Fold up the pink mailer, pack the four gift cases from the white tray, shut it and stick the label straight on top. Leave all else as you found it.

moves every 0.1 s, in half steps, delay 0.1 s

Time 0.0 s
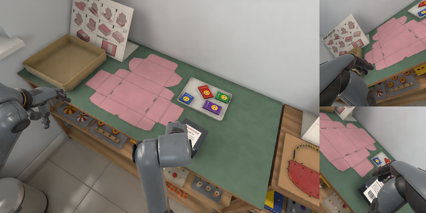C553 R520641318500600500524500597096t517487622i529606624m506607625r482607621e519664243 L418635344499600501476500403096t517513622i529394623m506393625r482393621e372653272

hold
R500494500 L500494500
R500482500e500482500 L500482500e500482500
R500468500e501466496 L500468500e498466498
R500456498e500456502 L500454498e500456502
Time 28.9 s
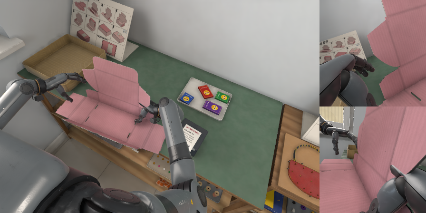C553 R482679375438579497453466581073t520503622i528593625m506593624r483592621e528630273 L414668399556582512462538416091t516507623i528400625m506400625r483400621e356639287

R498516498506500493500 L547540519467500474500i500499500m500498500r500498500
Rt483489496 L544542495469510483500i500499500
R500516498506498493500 L531538480473518492500
Rt483489496 L514522485484514499500
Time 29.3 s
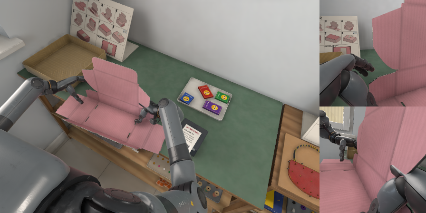C553 R482679375439579499453465581073t519503621i528593625m506593624r483592621e528630272 L423676398566574490460523411093t516508623i529398625m506398625r482398621e359640296

L505508495
Rt482489497
hold
hold
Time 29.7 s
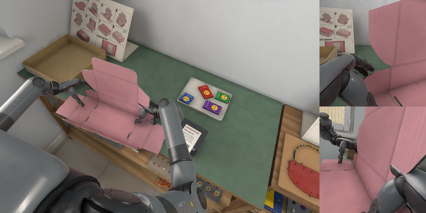C553 R482679375438579499453465581073t519503621i528593625m506593624r483592621e528630272 L424677397566574486458521412093t516508623i529398625m506398625r482398621e358640297

Rt482489496
L499504504
Ri500500499 L501504504
hold
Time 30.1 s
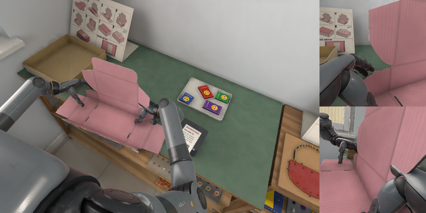C553 R481679375438579499453465581073t519503621i528593625m506593624r483592621e528630272 L424677397566574487458521412093t516508623i529398625m506398625r482398621e358640297

L501502504
hold
hold
L495506497512498490500t500497501i500503500r500504500
Ri500499501 L488512489525498481500t501491502i500505501m500502500r501506500
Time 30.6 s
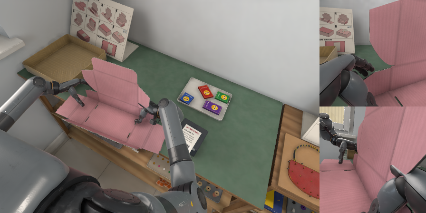C553 R481679375438579499453465581073t518503621i528593624m506593624r483592621e528630272 L424677398567573488458523412093t516508623i529398625m506398625r482398621e359640297

L485516486528498475500t500497500i500502500r500502500
L487516487528500475500t500494500i499506500m500507500r500505500
L493520484526508477500t497491499i499510500m500512500r500505500
L500522484525516479500t495491499i499511500m500512500r501507500
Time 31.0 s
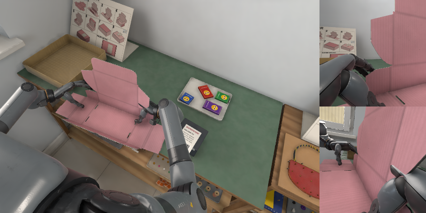C553 R481678375438579499453464581072t517504621i528593625m506593624r483592621e528630272 L421678394579562501464547419078t522499625i528405625m506403625r483404621e361641291

L505518489527520481500i500505500m500507500r501506500
L504514491526524483500t494493500i500504500m500500499
L504510493525528489500t495481499i499511501m500502500
L507508495524530495500t496474496i499516500m500505500
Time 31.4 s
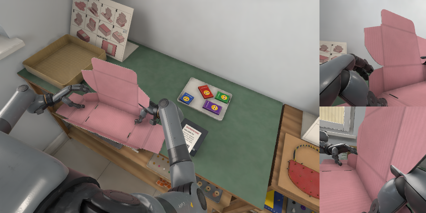C553 R481679375438579499453464581072t517504621i528593625m506593624r483592621e528631272 L421679391586551497458567439051t521480624i527414625m506411624r484411621e365642297

L509506496521532498500t498477495i499519499m500510500r500501500
L510502492516532503500t500479492i499519496m500514498r500504500
L517502489498520510500t499488496i499516497m500509499
L523504489482506518500t497504500i500506499m500501500r500505500
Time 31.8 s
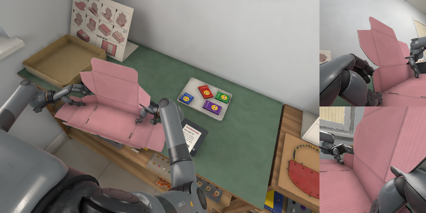C553 R482678375439579499453465581073t516503621i528592625m506593624r483592621e529630272 L421679390585552487449572453028t521467621i526423624m506424623r484414621e364641305

L522506484474496523500t496521503i500495501m500493502
Rt486490497 L520504484472494525500t496517503i500499501m500498502r501508500
L514498483470492524500t496519501i501494501m500495501r500501500
L511494480471492522500t496513500i500499500m500500499r500502500
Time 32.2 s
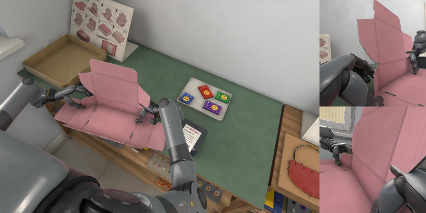C553 R482678375439579499453465581073t516502621i528592625m506593624r483592621e529630272 L423679388576561479442552438044t518481624i526421625m506421625r484420621e360640301

Rt487490497 L511490476471492520500t497516499i501494500m500495499r500495500
L512486474471490520500t498509499i500497500m500499500r500498500
L518484473471490520500t501502500i501493500m500495500r500495500
Rt488491498 L526482475468492517500t502499500i501493499m500494500r500495500
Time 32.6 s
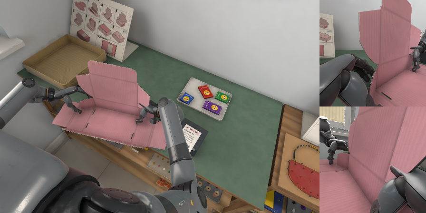C553 R482678375440580498452466581075t515501620i528592625m506593624r483592621e529630272 L424676382568567470442524422064t515496623i527415625m506417625r484417621e353637294

L537486480464494513500i501492499m500494500r499494500
L536490483467492511500t501496500i500498500m500501500r500501500e505502505
Rt489491498 L491494494476482509500t500494501i500505501m500503500r501506500
L440496501488474510500t500486500i499512501m500506500
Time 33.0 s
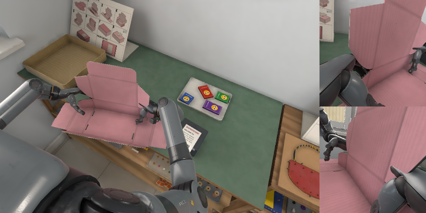C553 R482678375440580498452466581075t516501621i528592625m506593624r483592621e529630272 L430674378565564460446502416067t517493623i528407624m506413625r484414621e352637295

L417498504494472511500t501476498i499518500m500508499
L423498506498476510500t502467493i498523498m500510498r500501500
Rt489491498 L456500505499488506500t500507500i500502500m500500501
L487502503m500497501
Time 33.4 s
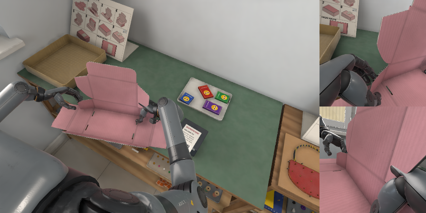C553 R482678375440580498452466581075t516501621i528592625m506593624r483592621e529630272 L414673379567567470463495407024t518466620i526427624m506423623r484418621e347634285

Li501491501
Rt490491498 Li500497500
hold
L500500502502500502500t500502500i500499500m500499500r500498500
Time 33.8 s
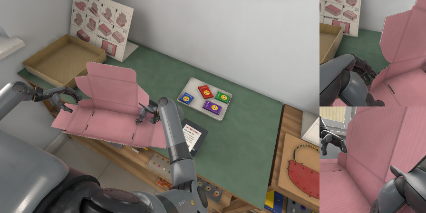C553 R482678375440580498452466581075t516500621i528592625m506593624r483592621e529630272 L413673379567567470463495407053t517487623i527418625m506418625r484418621e347634285

L485500501503502507500t500506500i500495500m500495500r499494500
L471500500506504511500t500502500i500498500m500498500r500498500
L466500499507506514500t500507500i501494500m500494500r499494500
L466502497510506512500t500502500i500498500m500498500r500499500
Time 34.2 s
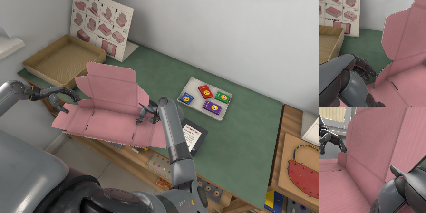C553 R482678375440580498452466581075t516500621i528592625m506593624r483592621e529630273 L409673379562572471462496408060t517491623i527415625m506415625r484415621e345632284

L470506487513502505500t500507500i501493500m500493500r499493500
Rt490491498 L476512478517498498500t500502500i500498500m500498500r500498500
L481516473520496492500t500507500i501494500m500493500r499493500
L486514472519492490500t500511500i501490500m500490500r499490500
